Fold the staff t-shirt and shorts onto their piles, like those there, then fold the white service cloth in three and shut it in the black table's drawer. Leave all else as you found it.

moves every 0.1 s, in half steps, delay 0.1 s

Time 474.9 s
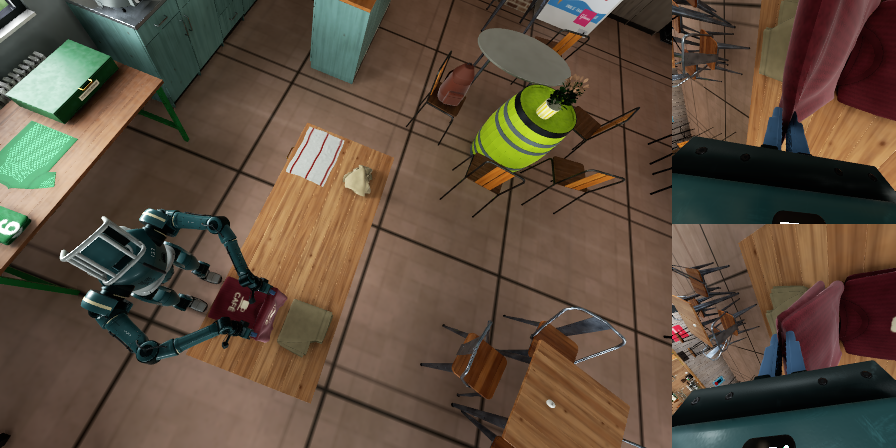C568 R454898241553583482423556530008e354849226 L473898294553582481423557528007e406839369

hold
hold
hold
hold
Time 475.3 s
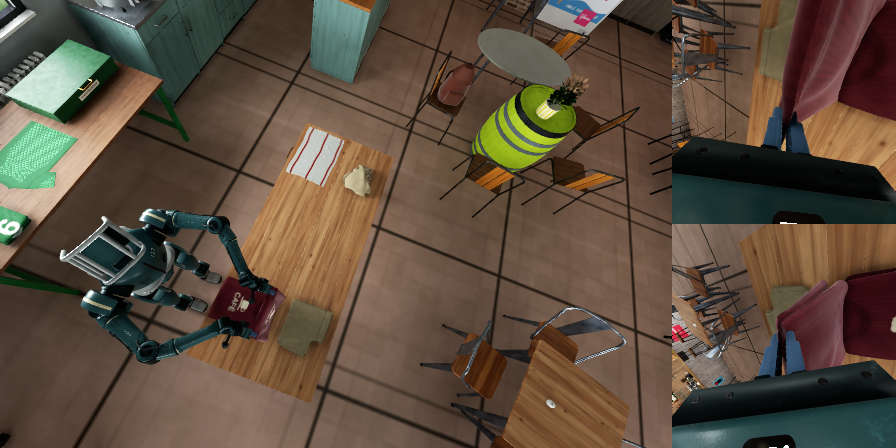C568 R454898241553583482423556530008e354849226 L473898294553582481423557528007e406839369

hold
hold
hold
hold
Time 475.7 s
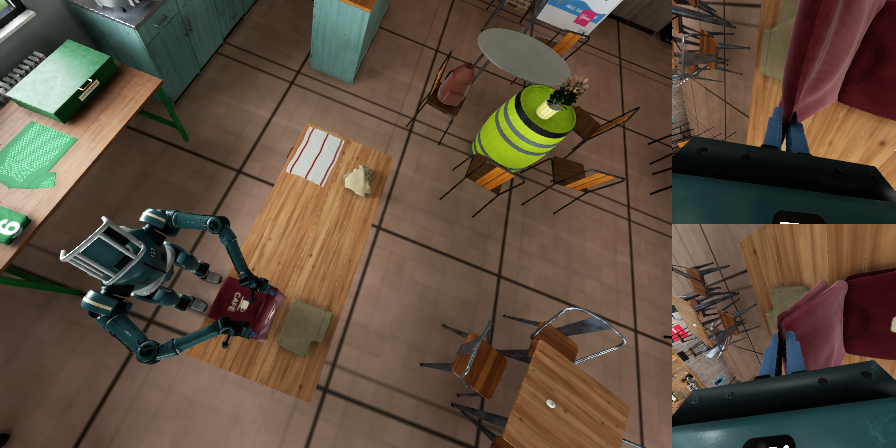C568 R454898241553583482423556530008e354849226 L473898294553582481423557528007e406839369

hold
hold
hold
hold
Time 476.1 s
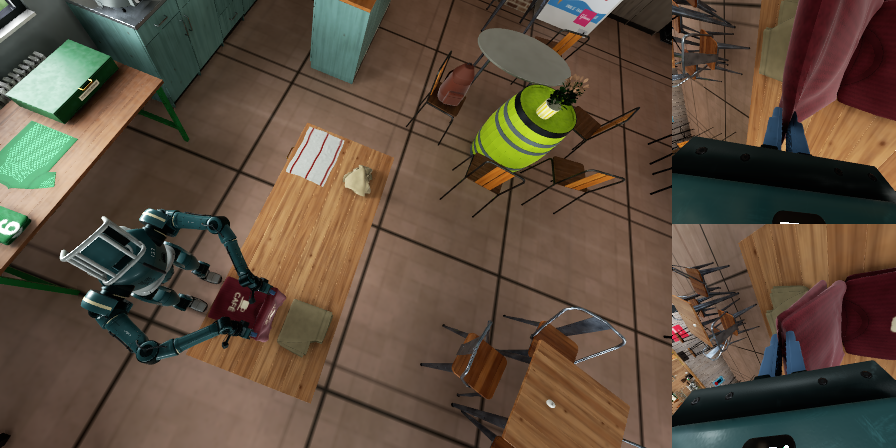C568 R454898241553583482423556530008e354849226 L473898294553582481423557528007e406839369

hold
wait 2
R500504500499500497500 L500504500499500497500
R499512502 L500512500
R498520503e500500500 L497520501
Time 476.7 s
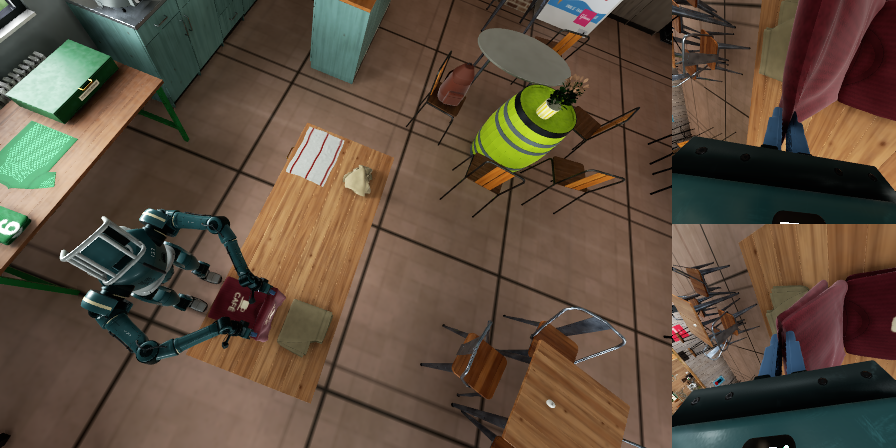C568 R454899241553583481423556530008e354849226 L473899294554582480423557528007e406839369

R496526502 L494526501
R491528506 L491528504e501502503
R484530506499498497500 L486530508498500499500e500496507
R479530508 L477528509499500497500e500496514
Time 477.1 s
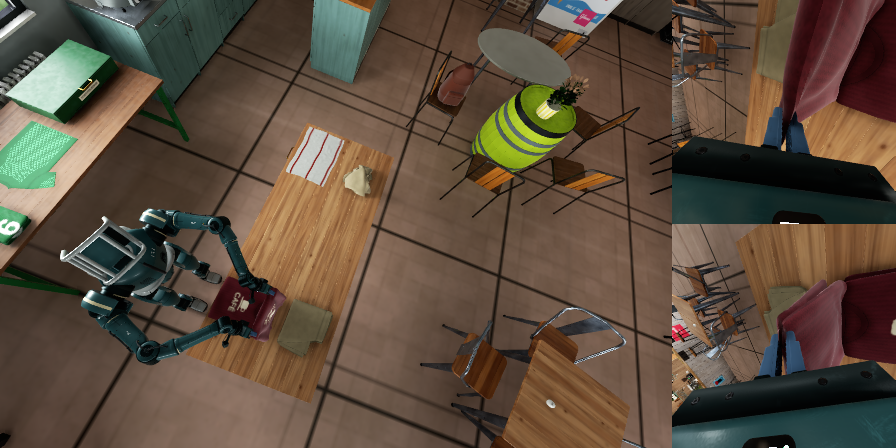C568 R453904242553582481423557530008e353850226 L472904294554582480423558528007e406840369

R470528510499500497500 L472528511499500497500e502498515
R469528511 L471528512499500497500
R470528510 L472528511e503506518
R472528511499500497500 L472526511499500497500e506516520
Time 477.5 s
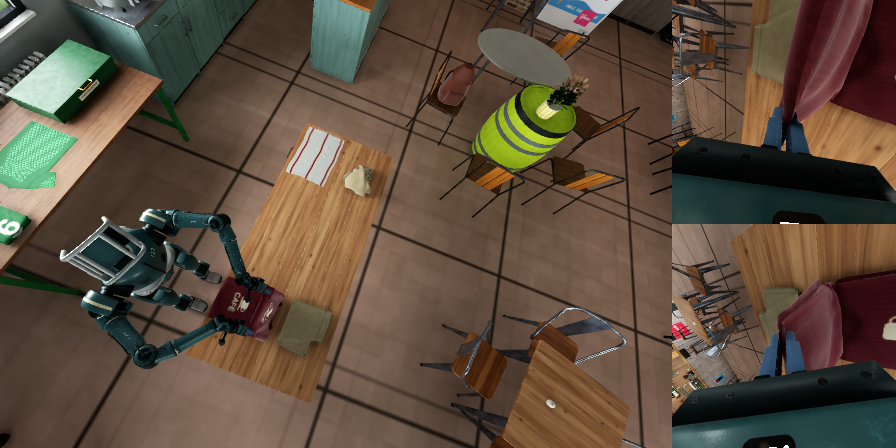C568 R448910244555581481424558529008e351852222 L466910297556581480424559527007e406840372

R473528509 L472528511e506518520
R473528509 L473528509e503510514
R473528509 L473528509498500499500e501502510
R473528509499500497500 L472528511499500497500e501504510
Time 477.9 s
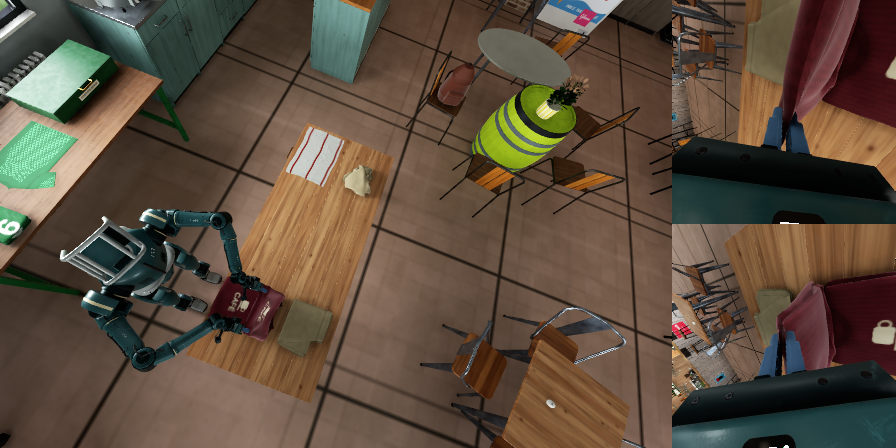C568 R442916246556581481425559528008e348854219 L460916299557580480425560527007e407843376

R472528511 L472528511499500497500e502508508
R472528511499500497500 L472528511
R473528509 L472528511499500497500
R473528509498502499500 L472528511e505522510
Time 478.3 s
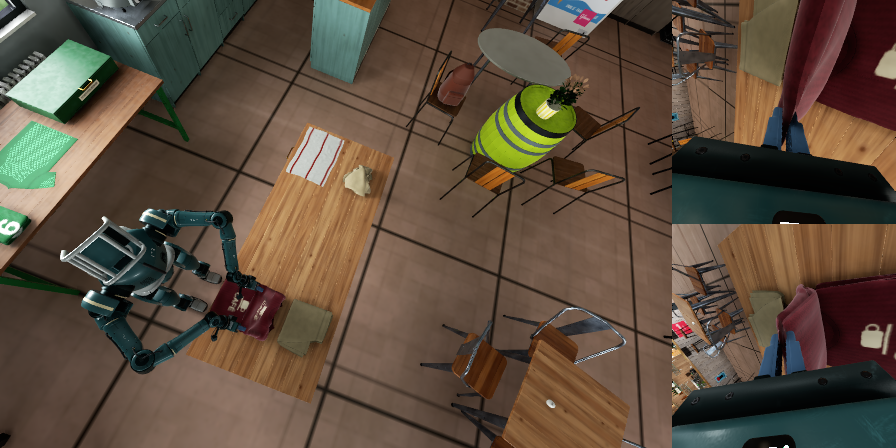C568 R436923249557580481425560528008e346856217 L454923301558579479426561527007e408844378

R472528511498502499500 L473528509e506532516
R472528511499500497500 L474528512e505528515
R473528509 L474528512499500497500
R471528508499500497500 L473526509
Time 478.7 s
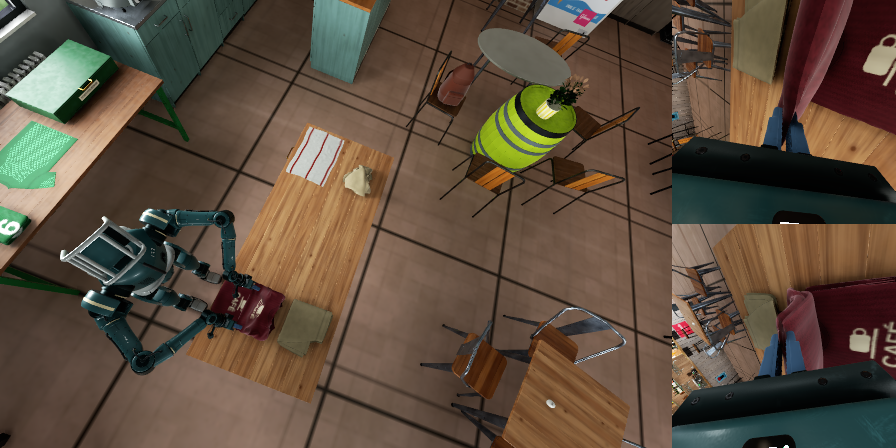C568 R430929251558579480426561528008e345859215 L448929303558579479426562527007e409849381

R470528510 L473528509499500497500
R472528511 L474528512
R473526509498500499500 L474528512
R473526509 L472528511498500499500
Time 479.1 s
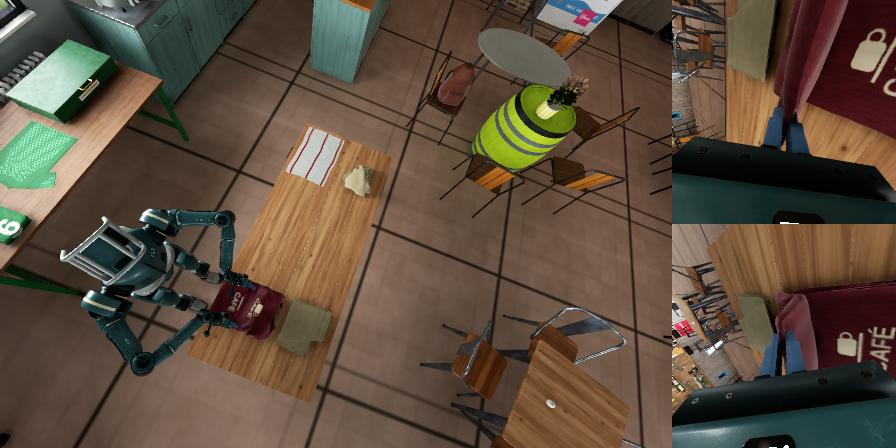C568 R423935253559578480427562528008e344863214 L442935305560577479427563526007e409853382

R473526509499500497500 L472528511
R476524508 L476526508499500497500
R480520506 L480518506
R484516506 L485514505
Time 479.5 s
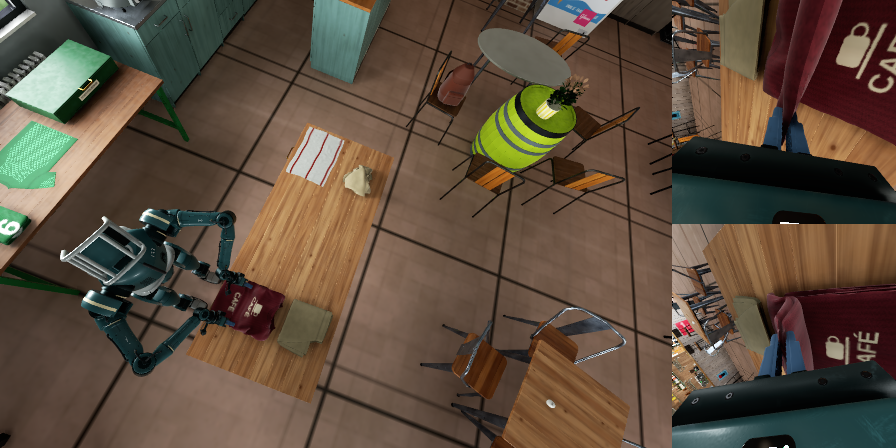C568 R418940255560577479428563527008e343866213 L437941308560577478428564526007e409857383

R490510505 L491510504
R495506504 L495506504
hold
hold
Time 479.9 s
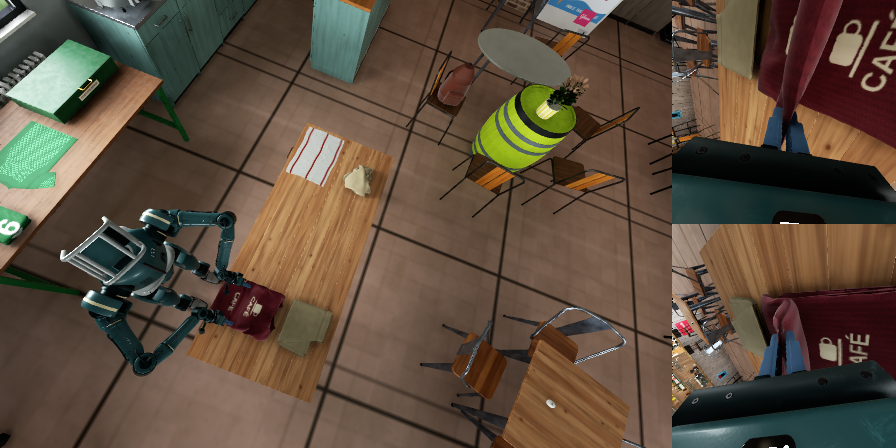C568 R415943256560577479428563527008e342868213 L434943308561576478428565526007e409859383

hold
R501498498
R504498498 L504500498 B498500500
R507500497 L507500497 B496500500
R509500496499500497500 L509498496 B494500500
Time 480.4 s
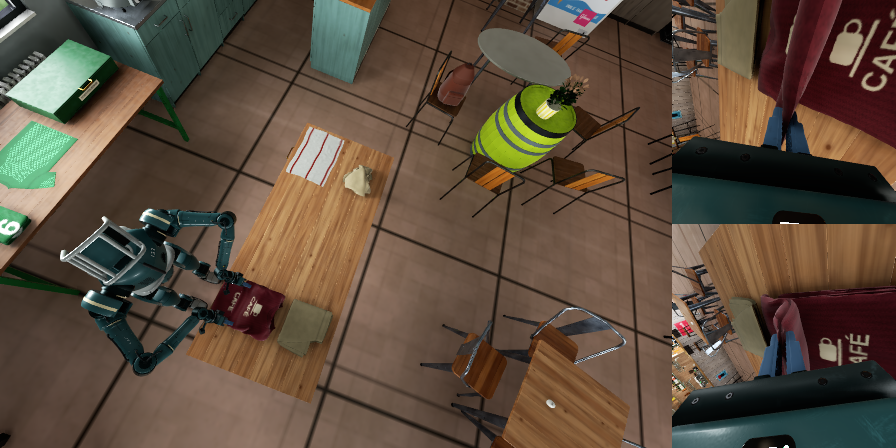C568 R415943256560578479427563527008e342868213 L434943308561576478428564526007e409859383

R513498494e505492503 L513498494 B493500500
R516500494 L517500492e500494488 B491500500
R521500492 L519500493 B489500500
R523500491 L523498493 B488500500
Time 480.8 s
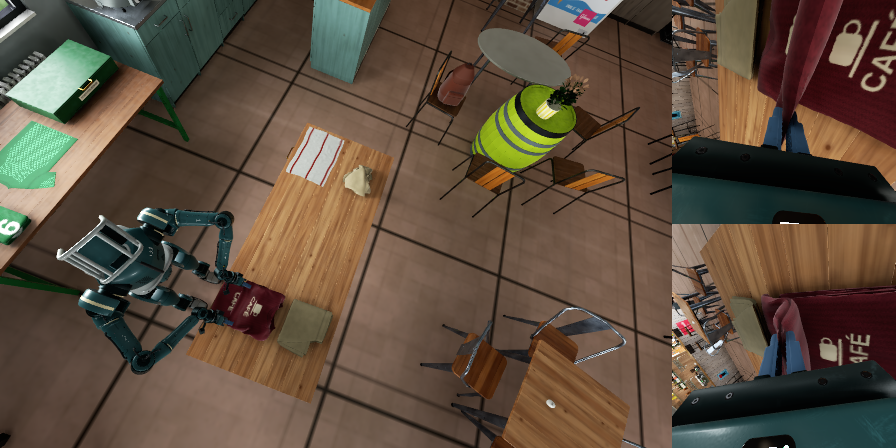C568 R415943256560577479428564527008e340867215 L434943308561576478428564526007e406859382

R523498491 L524500492 B487500500
R527498491 L527500491 B486500500
R528500489 L528500489 B485500500
R528500489 L528498489 B484500500
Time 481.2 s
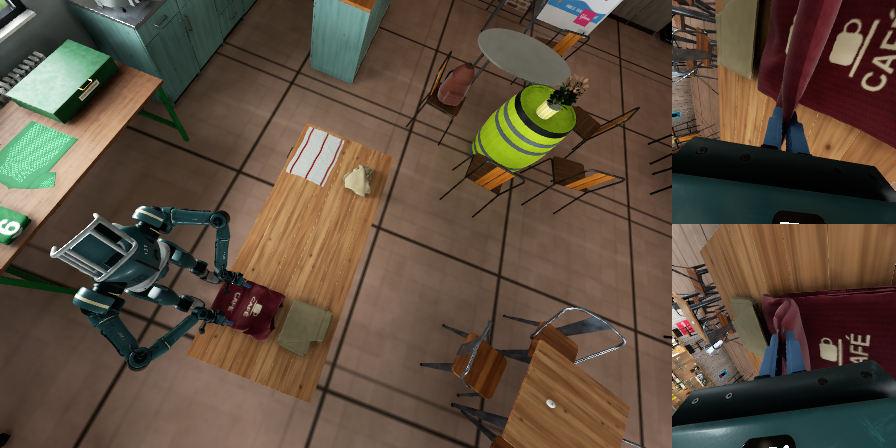C568 R416943256560577479428564527008e337867219 L434943308561577478428564526007e401859383

R528498489 L528498489 B484500500
R531498489 L531498489 B484500500
R531500489 L531500489 B484500500
R528500489 L528500489 B485500500
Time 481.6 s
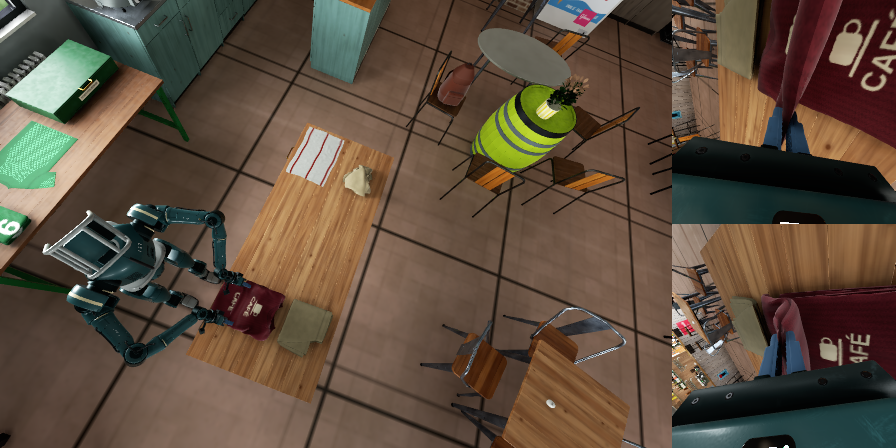C568 R415943256560577479428564527008e332867223 L434943308561577478428564526007e395859383

R527500491 L528498489 B485500500
R525500490 L527498491 B486500500
R525500490 L524500492 B487500500
R523498491 L521500492e499498487 B488500500
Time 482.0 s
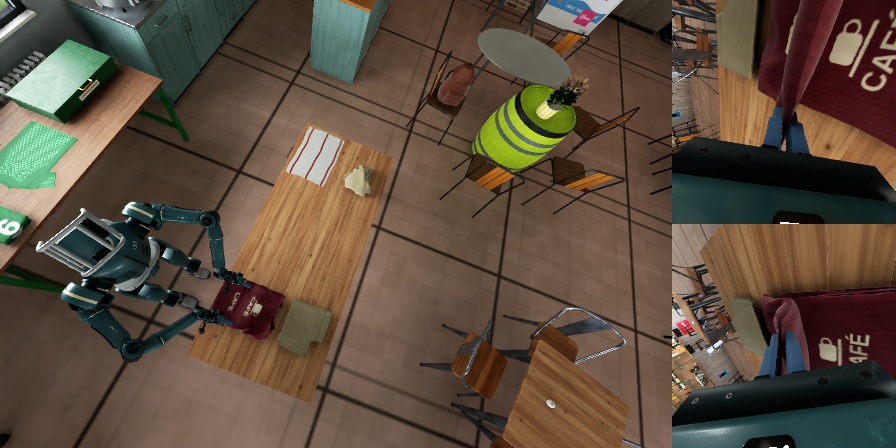C568 R415943256560577479428564527008e328868228 L434943309561576478428564526007e388860383

R519498493 L520500494 B489500500
R516498494 L516498494 B491500500
R513500494 L513500494 B493500500
R510500495 L510500495 B495500500
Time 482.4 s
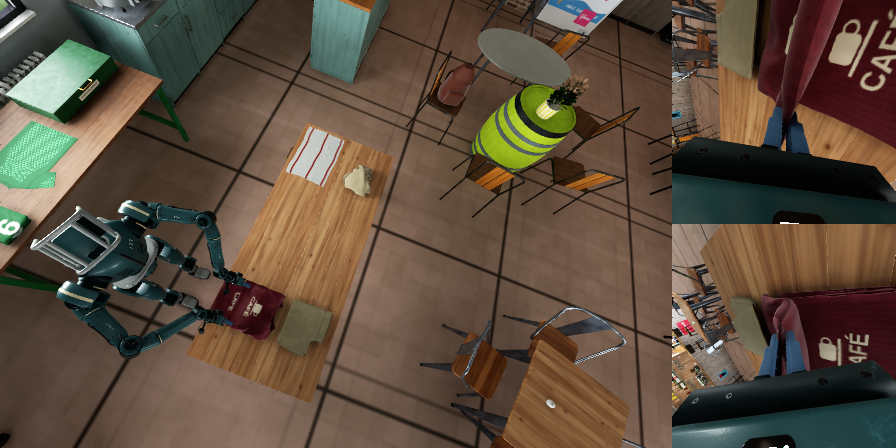C568 R415943256560577479428564527008e325868231 L434943308561576478428565526007e384861382

R507500497 L507500497 B497500500
hold
R502500501
hold
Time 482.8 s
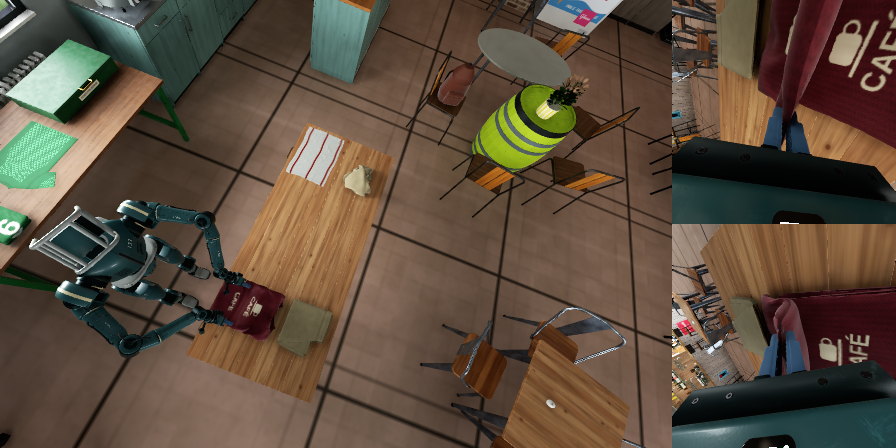C568 R415943256560577479428564527008e324868232 L434943308561576478428565526007e382861382

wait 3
L500500500
R497502501 L497504501
R493506503 L492506502
R488512504 L487510506
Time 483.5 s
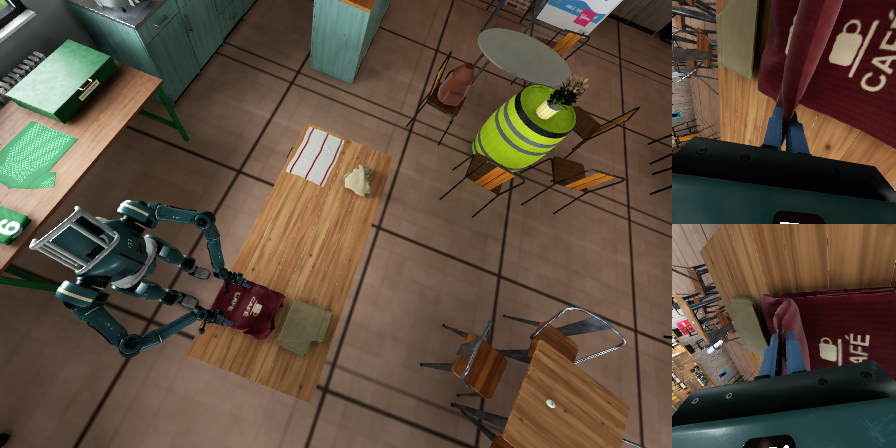C568 R415943256560577479428564527008e324868232 L434943308561576478428565526007e382861382

R484514506 L484514506
R479518508 L480518509
R476520508 L477520509
R475522510 L475522510
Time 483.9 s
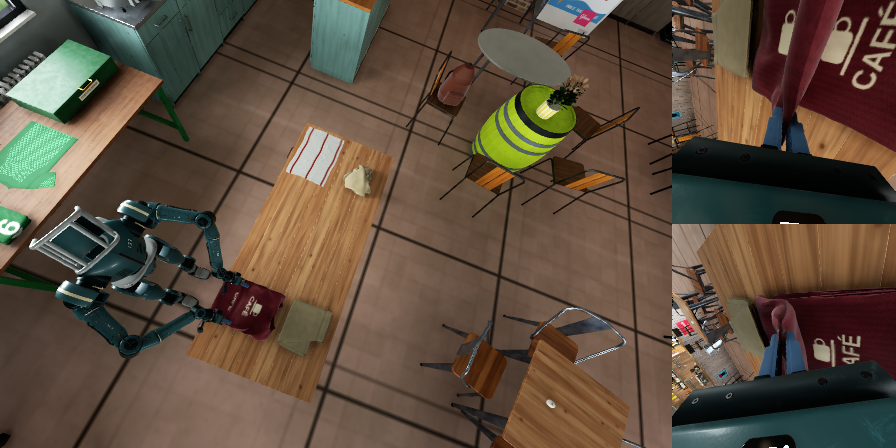C568 R412946257561577479428564527008e323870231 L430946310561576478428565526007e382863383

R475522510 L475524510
R475522510 L475522510
R476522508 L475522510
R475522510 L473524509e498528518
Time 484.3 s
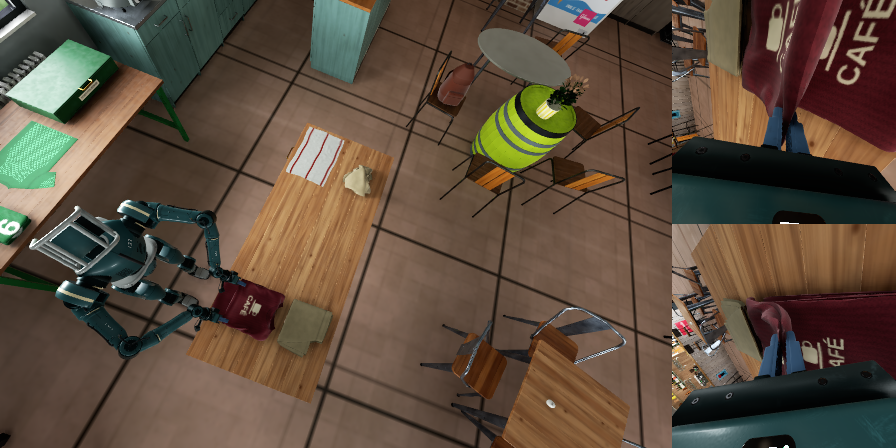C568 R406951259561577479428564527008e321873230 L425951312561576478428565526007e382866385

R475524510 L475524510e497532519
R475524510 L476522511e498522515
R476522508502502501500 L475520510e498514506
R476522508 L473522509
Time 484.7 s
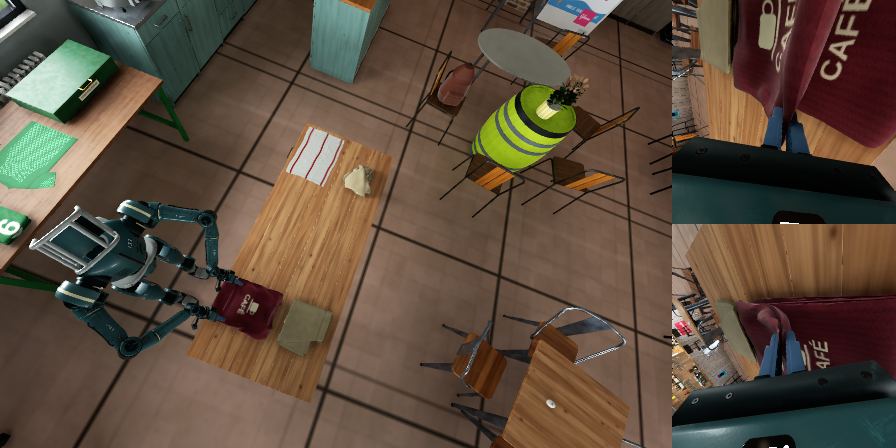C568 R402955261561577479428564527008e320876229 L420956314561576478428565526007e382871388

R475520510500500500500 L475522510
R475522510 L475522510
R475522510 L475522510
R476522508 L475522510
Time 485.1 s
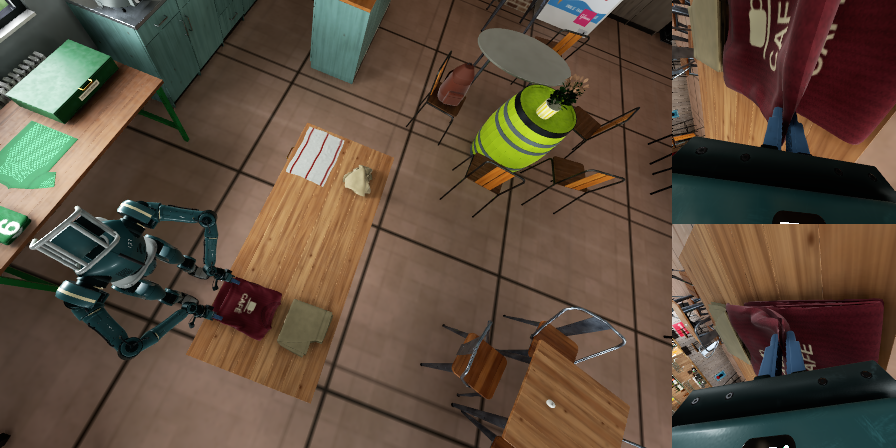C568 R395961264560577479428563528008e319879229 L414961316561576478428565526007e382874389

R475522510 L475522510
R473522509e497510501 L476522508
R473522509 L473522509
R475522510 L475522510
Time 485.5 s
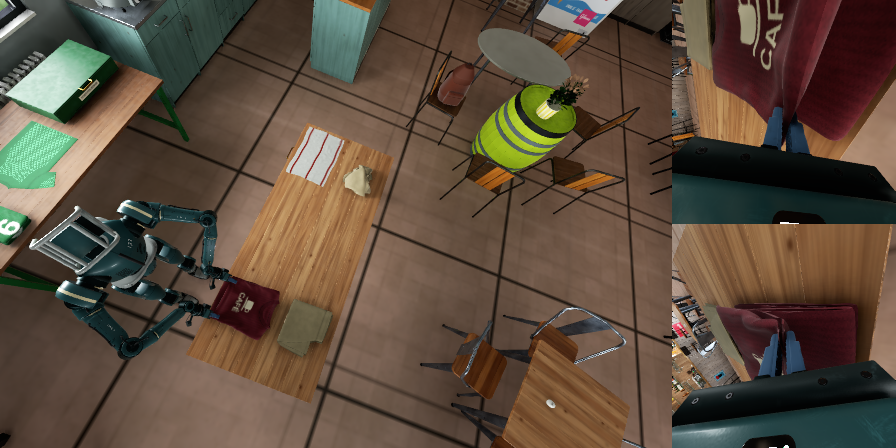C568 R390966266560577479428563528008e317882229 L408966318561576478428565526007e381878390

R475522510 L475522510
R479518508 L477520509
R481516507 L481516507
R485512505 L485512505
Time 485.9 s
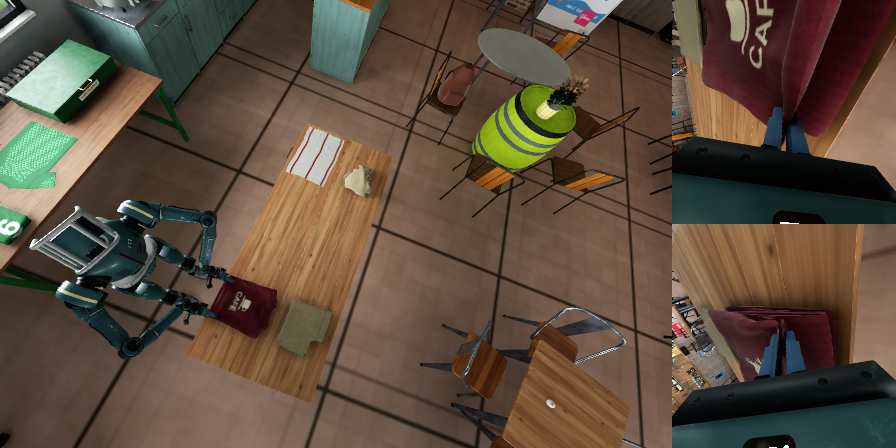C568 R385970268560577479428563528008e316886229 L403970320561576478428565526007e380882391

R491508504 L491508504e499500497
hold
hold
hold
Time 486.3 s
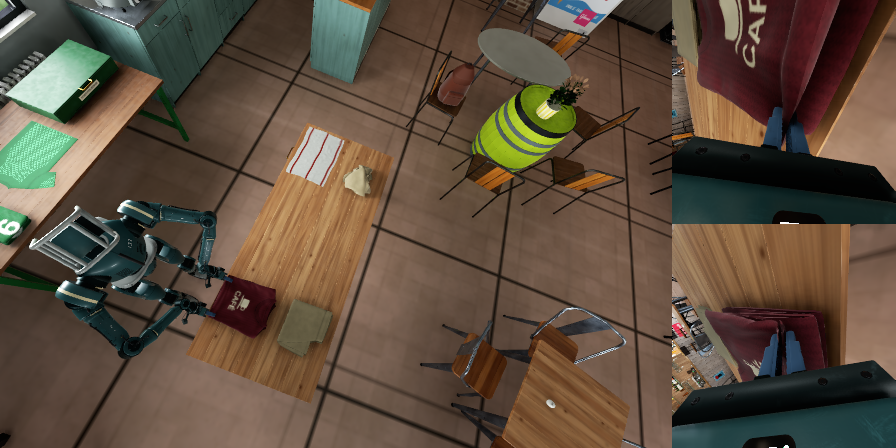C568 R383972268560577479428564528008e316887229 L401972321561576478428565526007e379883390

R492502502503500507500 L492502502503500507500
R483502504504500512514 L486502500506502513506
R486498503504500509506 L488498500
R492494502501500506515 L493492500501500506514
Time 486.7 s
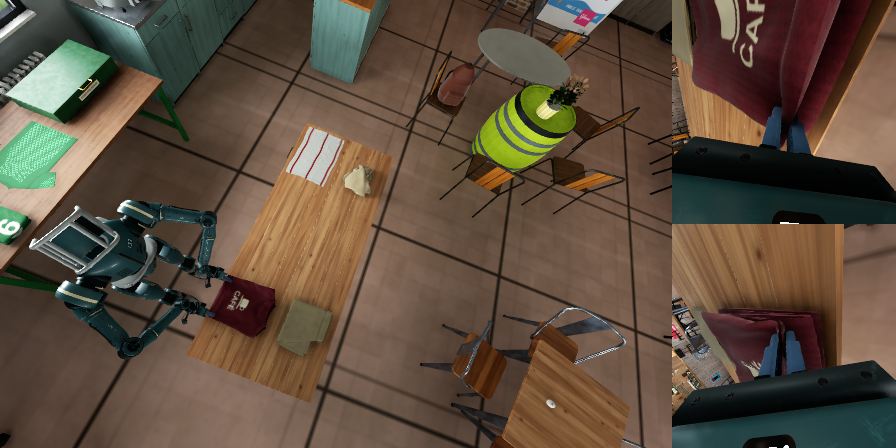C568 R381972269557580481425560529013e316886229 L399973321557579479425561527014e380882390

R497490501 L496490502
R496490500501500503500 L498490503501500503500
R489492491 L500494512501500503500
R486496481502500504500 L500496522502500504500
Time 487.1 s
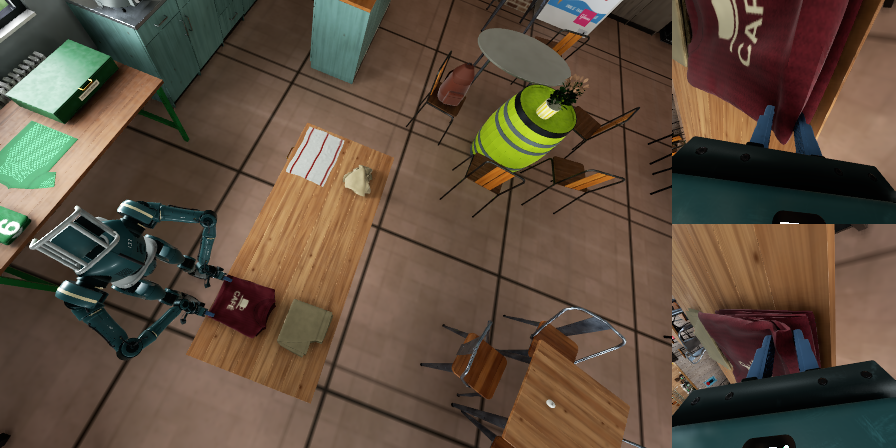C568 R379971269554582481424558529028e315885228 L398971322555581480424558528028e380880391

R483500478501500506500 L502498527502500504500
R485500479501500506500 L503498528502500504500e498500529
R485498479 L502500530501500506504e496502536
R486498477502500504505 L502500527501500506503e496500533
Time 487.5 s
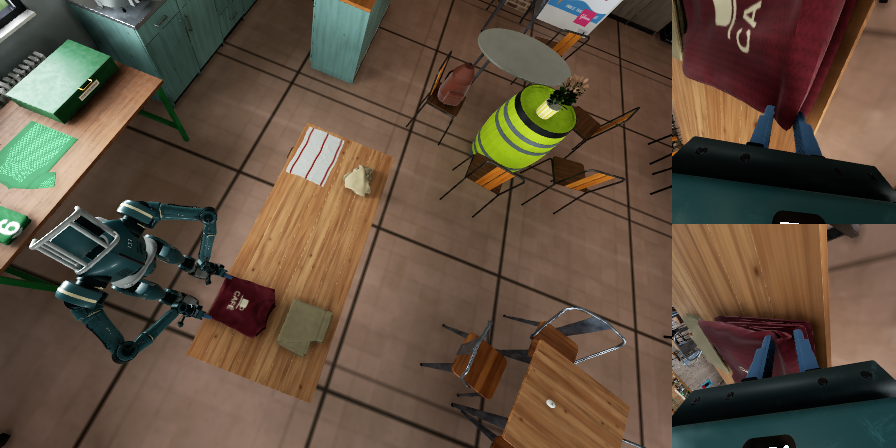C568 R376970265552584482422555530028e312883224 L399970327553583481422556529028e380879396

R485500476502500504500 L503498528
R485496479501500506503 L503496528502500504505
R487484483504500509500 L503486521504500509500
R494468487504500512510 L504470512505500515513
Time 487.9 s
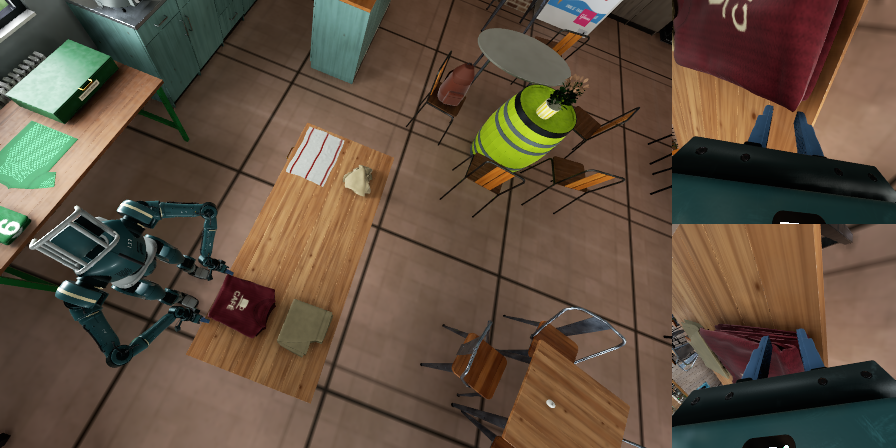C568 R373970260549586483420552530036e309880221 L399970333550585482420553529033e380878403

R497452486507500519500 L507452512507500519500
R497438486508498524509e504434490 L507438512509500523509
R498432492507492526500 L506434506508500524500
R501434498505486522504 L506434502508500521504
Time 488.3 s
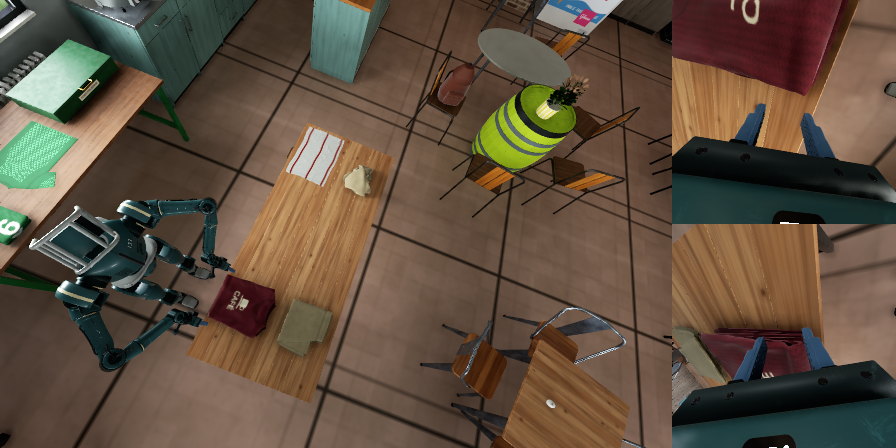C568 R372962257539591487415542532050e308869218 L400962336540591486415542531050e381868406

R507434500503480518500 L509434496507500519500
R510436499501474517505 L512434493506500516506
R513438499501472517500 L516436494505500515500e499458494
R516438501499472516505 L520438491506500513504
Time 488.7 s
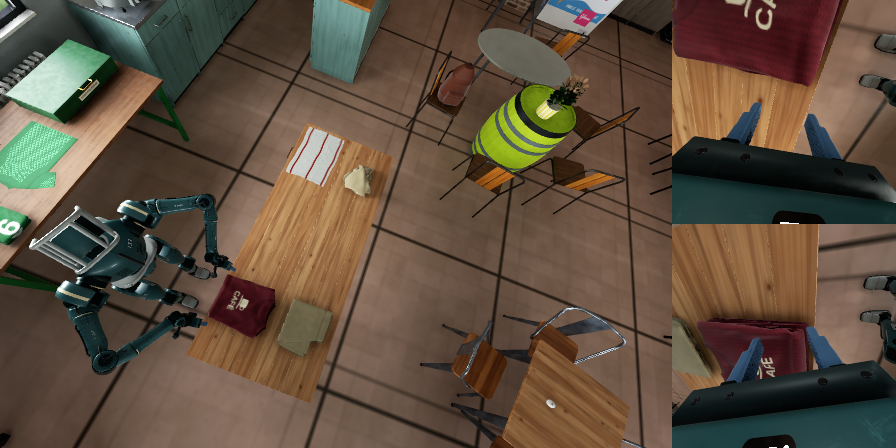C568 R373946257525597494405525519062e307858217 L402946335524597491409526533063e381857407

R519438503499472516500 L523440486506500513500
R521440504499472516505 L524440485506500516505
R522442507500470514500 L528442482506500516500
R525442509502470515505 L530442479506500513505
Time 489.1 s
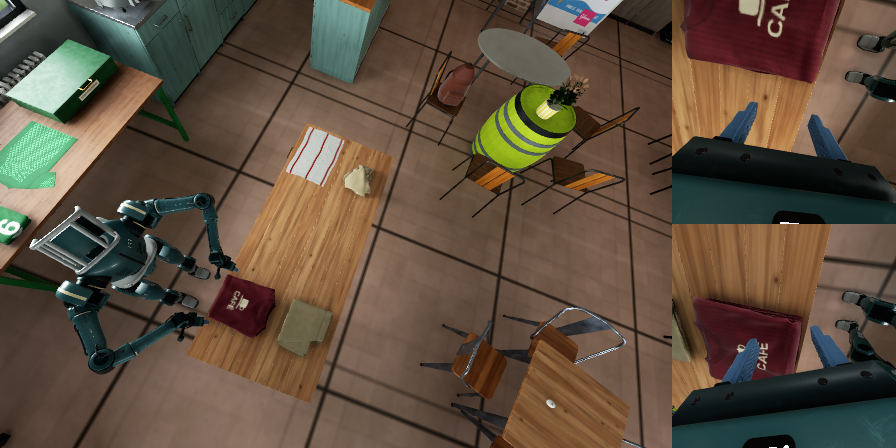C568 R377933257514599498401514499072e309852219 L407932333514599495407514534072e381851404

R527444510501472517500 L532444475506500513500
R527448513500474514500e533474533 L533448474506500513500
R526458512500478512500e528478530 L529460476502500511500
R518470509499484509500e524494522 L522472483503500507500
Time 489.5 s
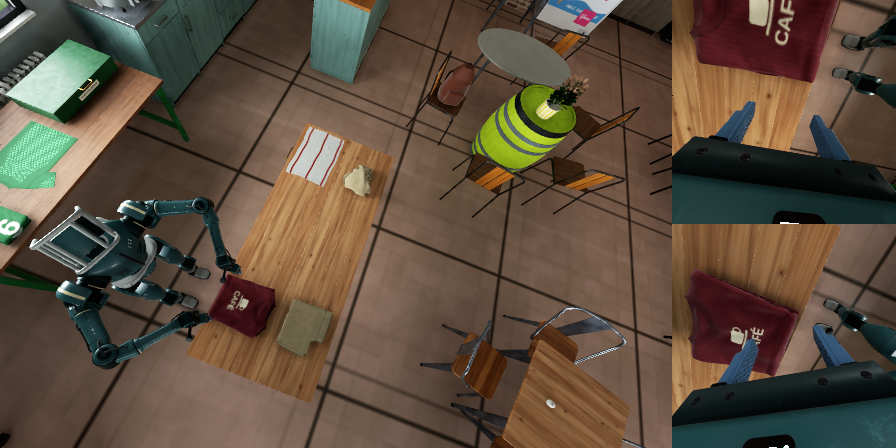C568 R382920260502600501403502478077e315847224 L414920328503600499406503535077e381849395

R510484506500492504500e511496512 L513486491
R503496502500498500505e502496504 L502496497500500500505
hold
R500500500500500500500 L502500501500498500500
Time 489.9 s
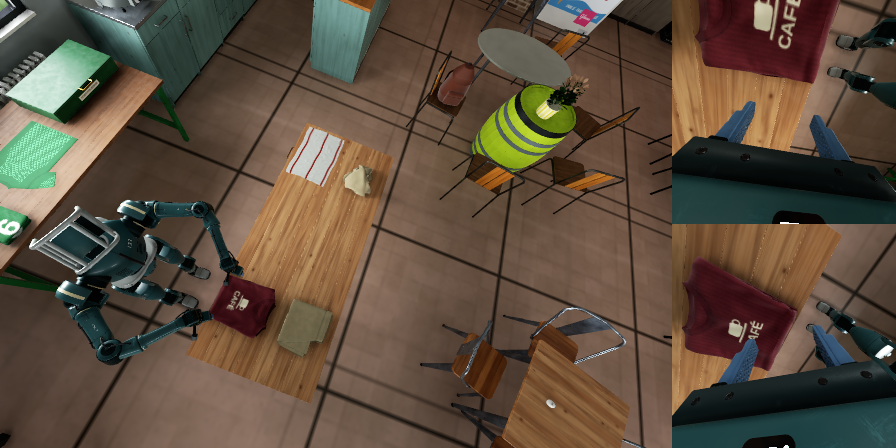C568 R385916261498600501404498470079e318846228 L417916325500600501406499535077e382848390

R501500498500500500497 L502500501
L500502500500500500505
L500500500500500500497
L500500500
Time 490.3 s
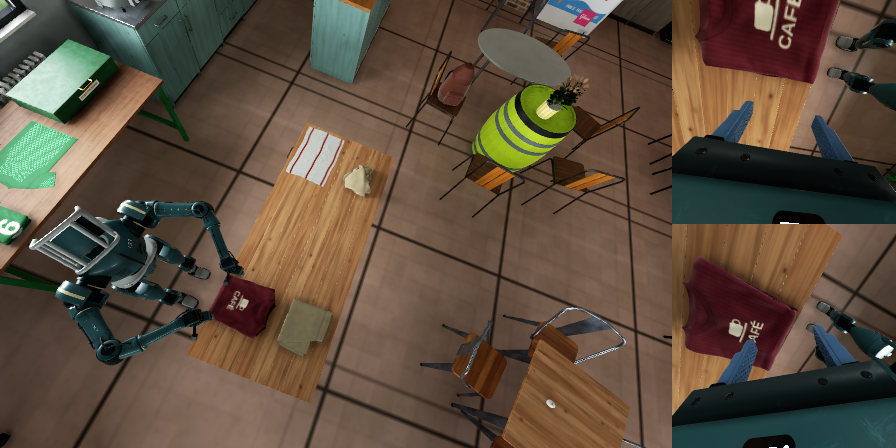C568 R385916261498600501404499470079e318846228 L417916325500600500406499534082e382848390

hold
hold
B500501502
B501503508
B503507516
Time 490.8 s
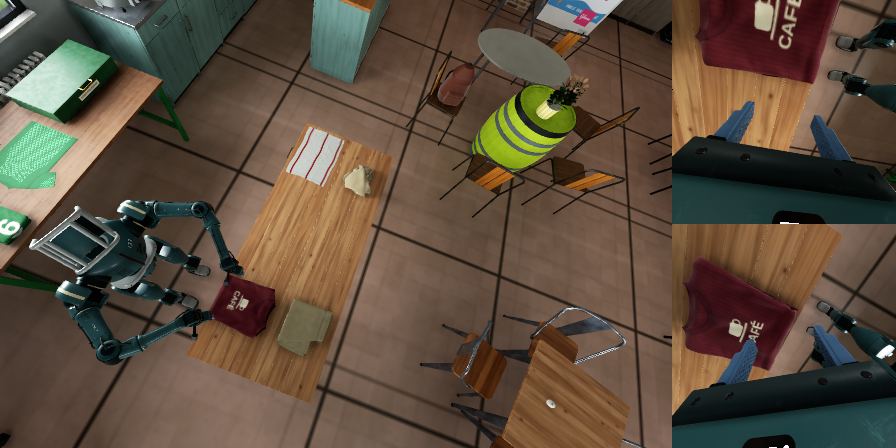C568 R385916261498600501405499470079e319846228 L417916326499600501406499534080e382848391

B505511525
B506514533
B506517541
B507520548
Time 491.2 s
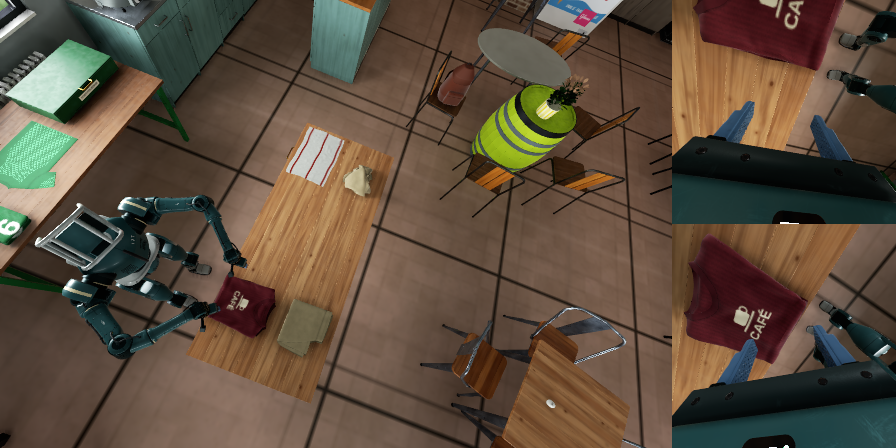C568 R394916273498600501407499464079e330846235 L421916339499600501404499527080e381848401

L499500502 B508524555
B509527561
B510529566
B511530572
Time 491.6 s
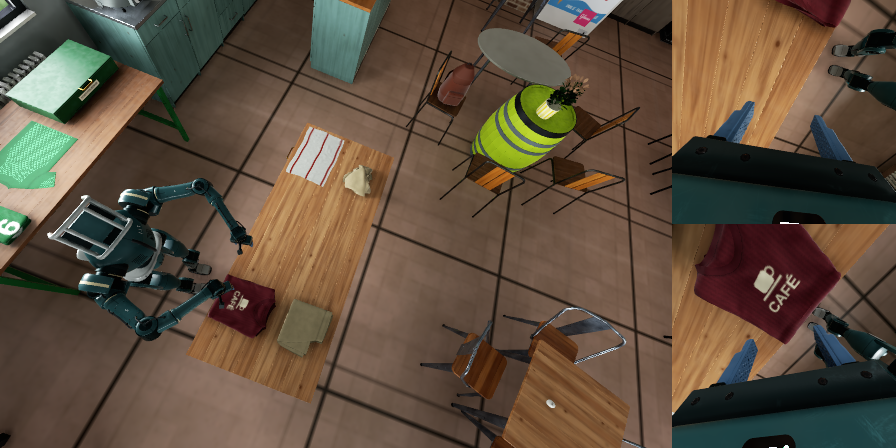C568 R409916302498600501414499449079e352846254 L425916371499600500401499511080e376848427

B511532576
B511533578
B511535580
B511536582
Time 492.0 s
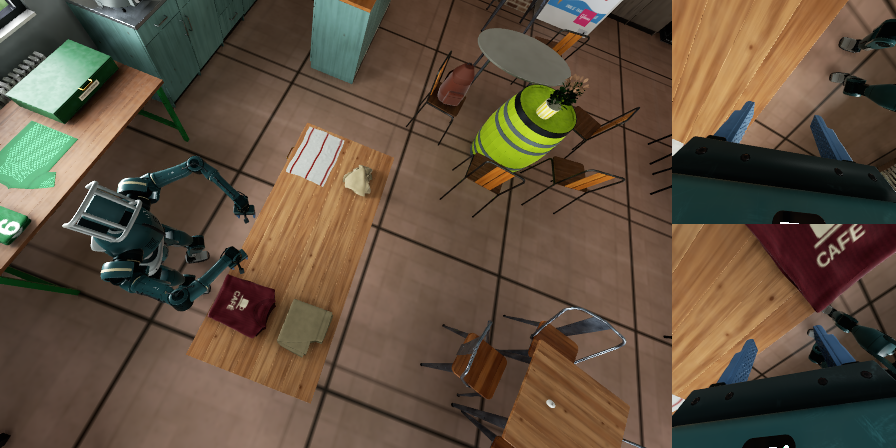C568 R423917345498600500428498431079e379846285 L423916416499600500401499489080e363848459

B512536583
B512535583
B511534581
B511533578
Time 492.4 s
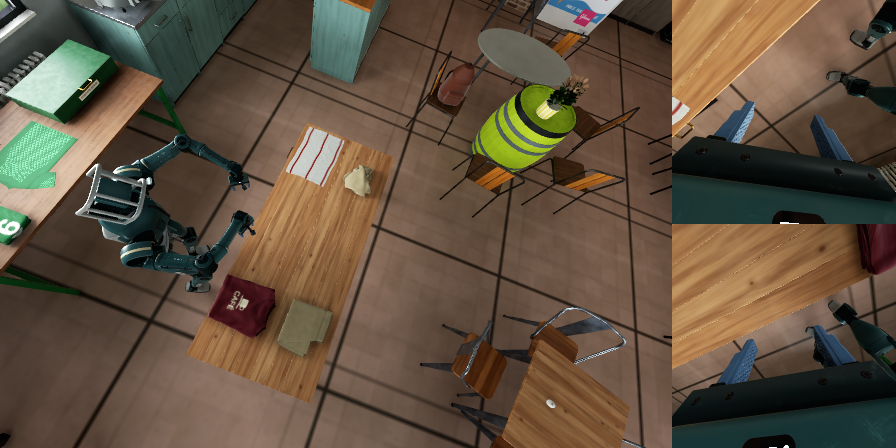C568 R427916396498600499447498415079e398846327 L409916465499600500407499464080e340848491

B511532575
B510531571
B510529567
B509526561
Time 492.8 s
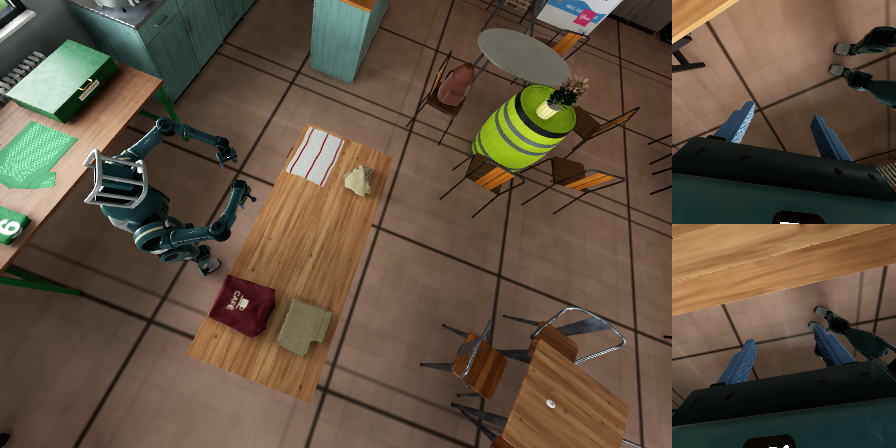C568 R419917441498600499468498405079e407846367 L386916504499600500417499444080e312848514

B508523554
B507520548
B507517541
B506514533
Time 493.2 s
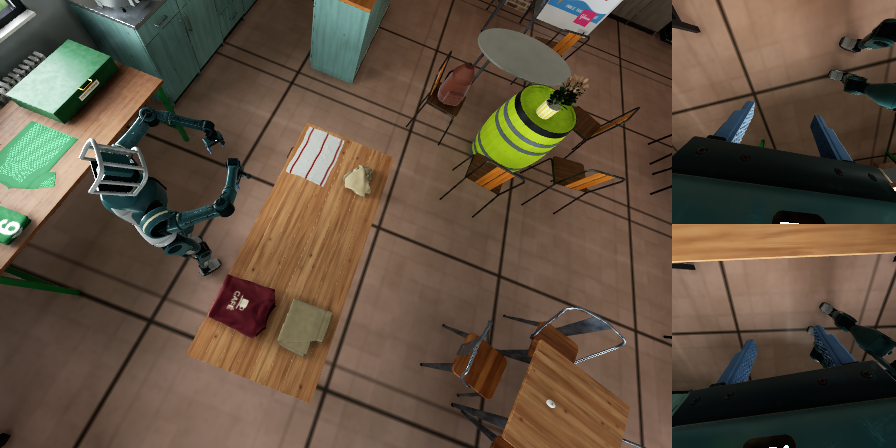C568 R406916473498600499484498401079e407846398 L363916530499600500428499431080e289848527

B504511525
B502507517
B501503508
B504501503
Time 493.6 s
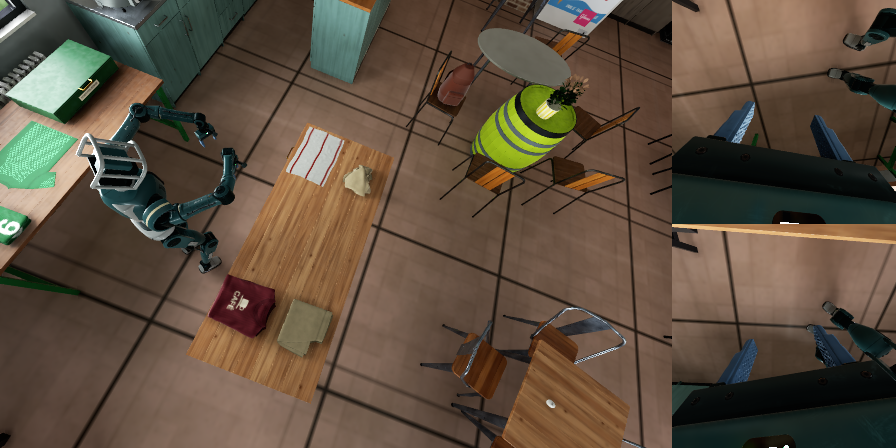C568 R399916487499600498492498400079e405846413 L351916540499600499434499425080e277848531

B511500504
B521500510
B530501515
R501502503 B539502519
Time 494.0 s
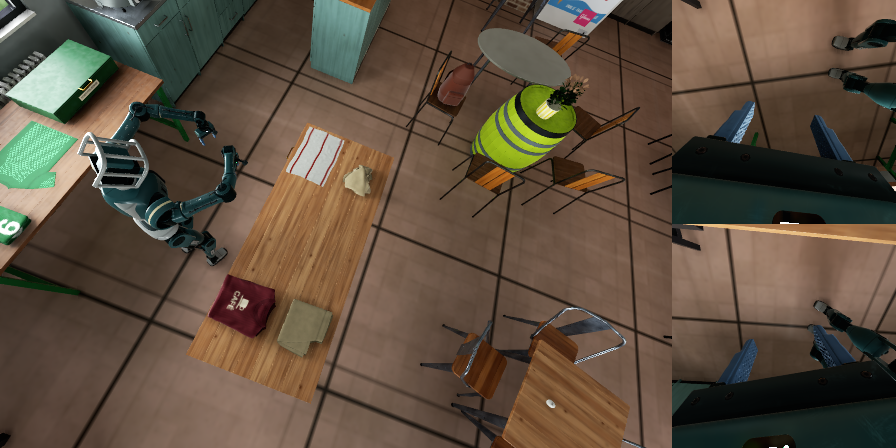C568 R400916492499600499494499400079e408846418 L351916544499600500435500424080e278848535

B547503523
B554503526
B559503529
B563503531
